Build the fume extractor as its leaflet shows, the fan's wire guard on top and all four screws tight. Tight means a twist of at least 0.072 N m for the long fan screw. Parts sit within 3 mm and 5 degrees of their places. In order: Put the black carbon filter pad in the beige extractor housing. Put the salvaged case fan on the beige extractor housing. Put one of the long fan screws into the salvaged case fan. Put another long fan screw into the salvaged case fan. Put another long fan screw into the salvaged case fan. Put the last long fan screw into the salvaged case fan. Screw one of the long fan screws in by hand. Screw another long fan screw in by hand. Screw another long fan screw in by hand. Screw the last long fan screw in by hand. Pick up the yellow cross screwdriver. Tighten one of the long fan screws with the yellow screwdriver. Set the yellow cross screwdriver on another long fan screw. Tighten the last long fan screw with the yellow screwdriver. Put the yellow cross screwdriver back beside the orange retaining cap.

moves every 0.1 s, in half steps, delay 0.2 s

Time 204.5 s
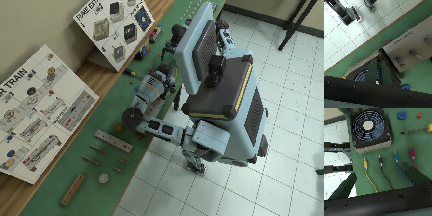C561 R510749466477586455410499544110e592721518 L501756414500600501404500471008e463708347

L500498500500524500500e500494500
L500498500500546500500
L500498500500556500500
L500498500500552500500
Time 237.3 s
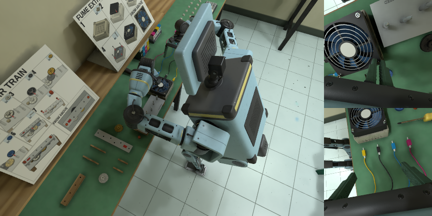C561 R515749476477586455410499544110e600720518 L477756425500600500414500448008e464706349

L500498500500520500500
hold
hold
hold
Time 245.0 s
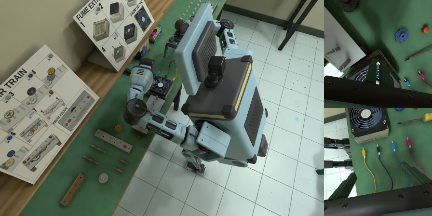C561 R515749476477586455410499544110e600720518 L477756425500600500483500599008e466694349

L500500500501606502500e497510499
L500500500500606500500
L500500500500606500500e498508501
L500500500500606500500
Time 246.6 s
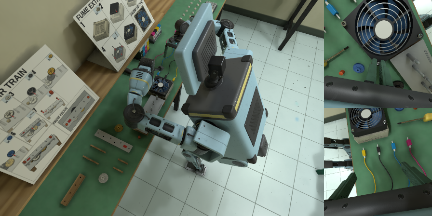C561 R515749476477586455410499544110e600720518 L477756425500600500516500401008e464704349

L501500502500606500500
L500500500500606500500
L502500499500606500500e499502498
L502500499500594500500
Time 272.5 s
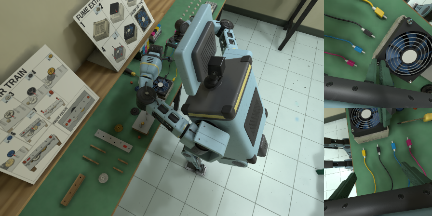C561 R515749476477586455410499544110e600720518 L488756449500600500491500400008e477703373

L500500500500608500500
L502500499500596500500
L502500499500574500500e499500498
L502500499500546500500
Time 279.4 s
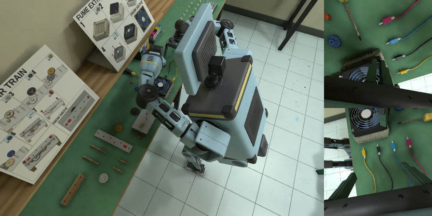C561 R515749476477586455410499544110e600720518 L488756449500600501592500539008e478698372

L500500500498606501500
L500500500500606500500e498504501
L502500499500606500500
L502500499500608500500
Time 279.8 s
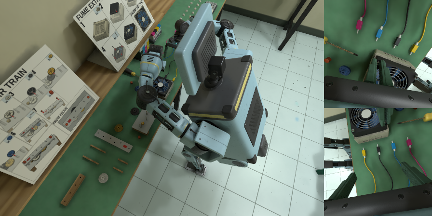C561 R515749476477586455410499544110e600720518 L488756449500600500596500472008e478701373

L502500499500608500500e499506503
R500500500 L500500500500606500500
L500500500500606500500
L502500499500606500500e499506503
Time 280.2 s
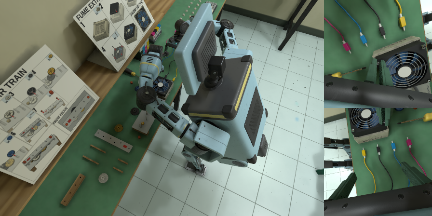C561 R515749476477586455410499544110e600720518 L488756449500600500538500408008e477702373

L502500499501606502500
L502500499501606502500
L500500500500606500500e500504500
L500500500500608500500
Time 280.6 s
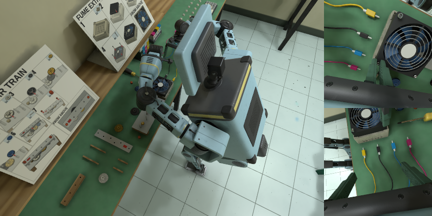C561 R515749476478586455410499544110e599721518 L488756449500600501462500407008e477704373

L500500500500596500500
L500500500498574501500
L500500500498546501500e502496499
L500500500500520500500
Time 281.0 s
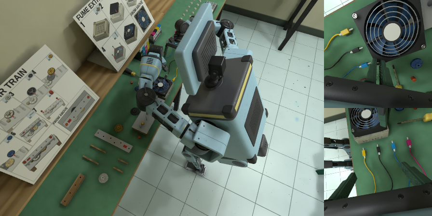C561 R515749476477586455410499544110e600720518 L488756449500600501409500459008e477705373

hold
hold
hold
L500500500500500500507
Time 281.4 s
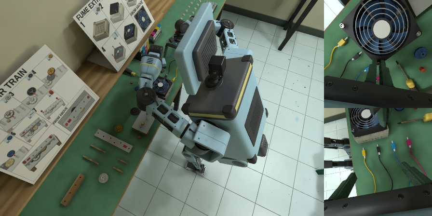C561 R515749476477586455410499544110e600720518 L488756449500600500402500479008e477705373

hold
hold
hold
L500500500500488500500
L500500500500468500500
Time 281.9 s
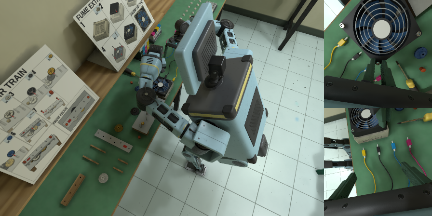C561 R515749476477586455410499544110e600720518 L488756449500600500402500479015e477705373

L500500500500440500500
L500500500500414500500e501496502
L500500500500400500500
L500500500502394499500e499492498
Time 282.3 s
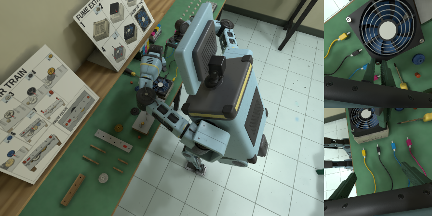C561 R515749476477586455410499544110e600720518 L488756449500600500410500457015e477705373

L500498500502394499500
L500500500500394500500
L500502500499394498500e502490499
L500500500500394500500
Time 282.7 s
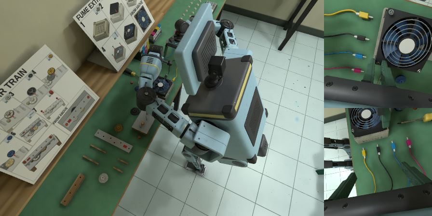C561 R515749476477586455410499544110e600720518 L488755449500600501464501407015e477704373

L500498500500392500500
L502500499500394500500
L500500500500394500500e501490497
L500500500500394500500
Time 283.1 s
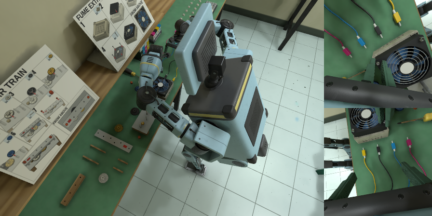C561 R515749476477586455410499544110e600720518 L488756449500600500541501409015e477702373

L500498500502392499500
Re500502500 L500500500502394499500e501490497
L499500498499394498500
L500500500499394498500
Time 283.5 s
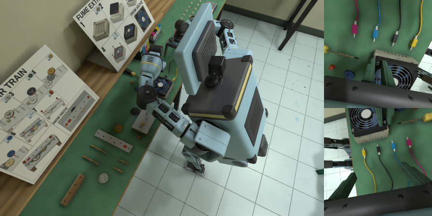C561 R515749476477586455410499544110e600720518 L488755449499600500594501465015e478701373

L500500500500394500500e504490503
L500500500500394500500
L500500500502394499500e502486499
L498500501502394499500
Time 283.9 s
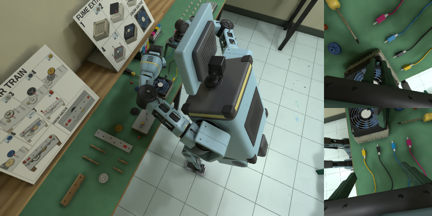C561 R515749476477586455410499544110e600720518 L488756449500600500591500542015e478699373

L500500500500392500500e504486500
L502502499500392500500
L500498500500394500500e505486502
L500498500502394499500
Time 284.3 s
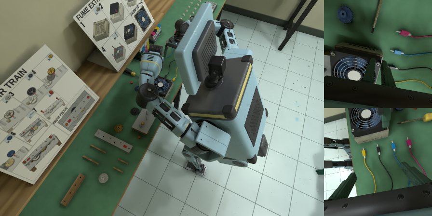C561 R515749476477586455410499544110e600720518 L488756449500600501544500590015e479696373

L500500500502394499500e504484500
L500500500500394500500
L500500500500406500500
L500500500500426500500e504490500
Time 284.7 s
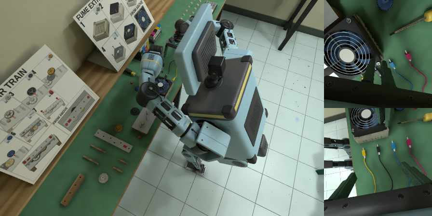C561 R515749476477586455410499544110e600721518 L488756449500600501458499591015e480693373

L500500500500452500500
hold
L500500500
hold
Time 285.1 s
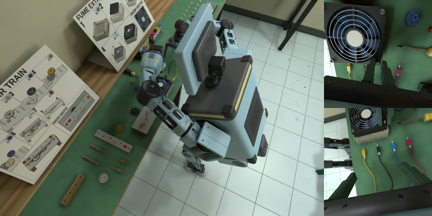C561 R515749476477586455410499544110e600720518 L488756449499600500418499557015e481691373

hold
L500500500500500500497
hold
hold
L500500500500500500497
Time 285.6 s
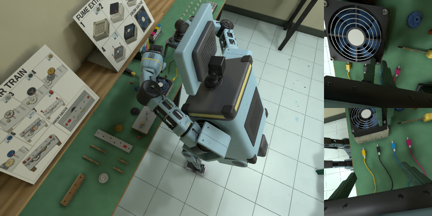C561 R515749476477586455410499544110e600720518 L488755449499600500415499553012e481691373

hold
L500500500500500500497
hold
hold
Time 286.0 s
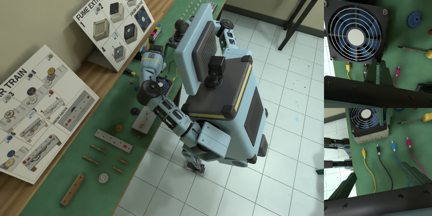C561 R515749476477586455410499544110e600720518 L488755449499600500415499553008e481691373

L500500500500512500500
L500500500500532500500
L500500500500560500500e498504501
L500500500500586500500
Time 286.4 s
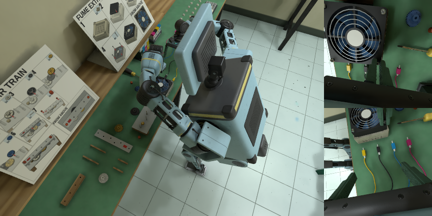C561 R515749476477586455410499544110e600720518 L488755449499600500417499556008e481691373

L500500500500600500500
L500500500500604500500e495512498
L500500500500606500500
L500500500500606500500
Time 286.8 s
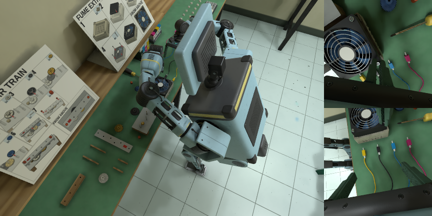C561 R515749476477586455410499544110e600720518 L488755449500600501470499595008e480694373

L500500500500606500500e495514498
L500500500498606501500
L500500500498608501500
L500500500500608500500e497508499
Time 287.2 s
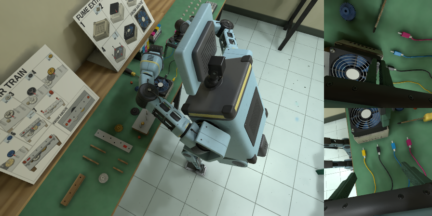C561 R515749476477586455410499544110e600720518 L488756449500600501546499589008e479696372

L500500500500606500500
L500500500500606500500
L502500499500606500500e497510499
L502500499500606500500
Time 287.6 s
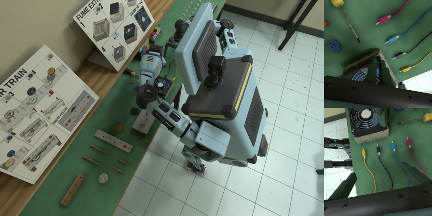C561 R515749476477586455410499544110e600720518 L488756449500600501595500530008e478699372

L500500500498606501500
L500500500498606501500e501506502
L502500499501606502500
L502500499500606500500
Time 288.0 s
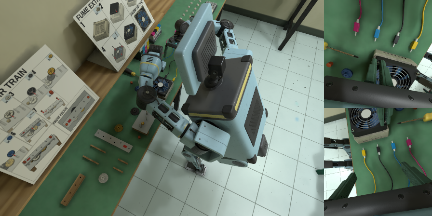C561 R515749476477586455410499544110e600720518 L488756449500600500589500453008e478701373

L502500499500608500500e499504503
L500500500500608500500
L500500500500606500500
L500500500500606500500e500502500
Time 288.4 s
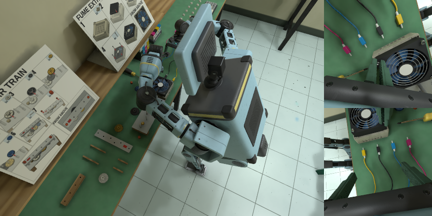C561 R514749476477586455410499544110e600721518 L488756449500600500539500408008e477703373

L500500500501606502500
L500500500501606502500
L500500500500606500500
L500500500498606501500e502504504
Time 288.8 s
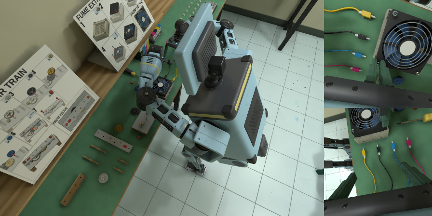C561 R514748476477586455410499544110e600720518 L488756449500600501462500408008e477704373

L500500500500596500500
L500500500500574500500
L500500500500546500500
L500500500500520500500
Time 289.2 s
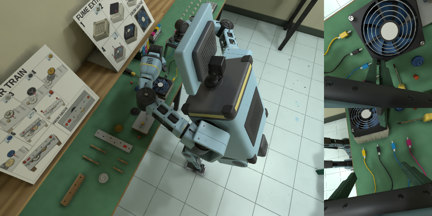C561 R515749476477586455410499544110e600720518 L488756449500600501406500465008e477705373

hold
L500500500500500500500
hold
L500500500500500500507
hold
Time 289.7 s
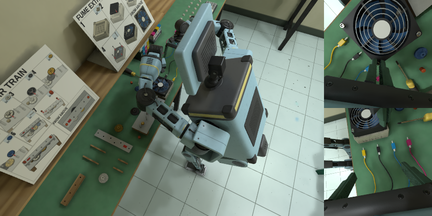C561 R515749476477586455410499544110e600720518 L488756449500600500402500479008e477706373

hold
hold
L500500500500488500500
L500500500500468500500e501494502
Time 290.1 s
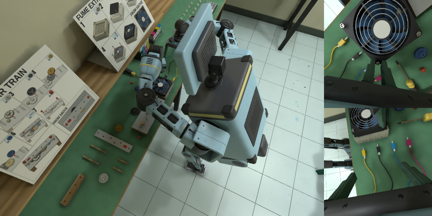C561 R515749476477586455410499544110e600720518 L488756449500600500402500479015e477706373

L502500499500440500500
L502498499500414500500e501492502
Re500496500 L500498500500400500500
L498500501500394500500
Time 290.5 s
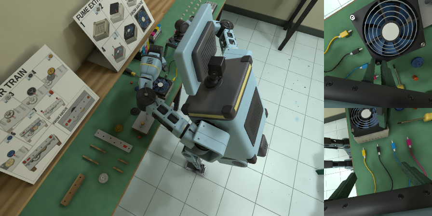C561 R515749476477586455410499544110e600721518 L488756449500600500410500457015e477705373

L500500500502394499500
L500502500500394500500e501498502
L500500500500394500500
L500500500500394500500e503488501
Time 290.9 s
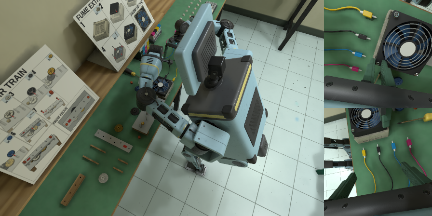C561 R515749476477586455410499544110e600720518 L488756449500600501474501403015e477704373

L500498500500394500500
L500500500502394499500
L500504500501394497500e499492498
L498498501499392498500
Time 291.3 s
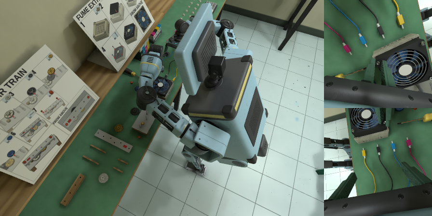C561 R515749476477586455410499544110e600720518 L488755449499600500550501413015e478702373

L500498500500392500500
L502500499500394500500
L499500498500394500500e502490499
L500500500500394500500
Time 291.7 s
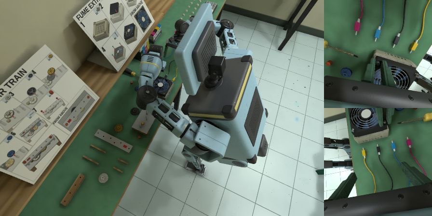C561 R515749476477586455410499544110e600720518 L488756449500600501597501475015e478701373

L500500500500394500500e504484500
L500500500502394499500
L500500500502394499500
L500498500502394499500e502488499
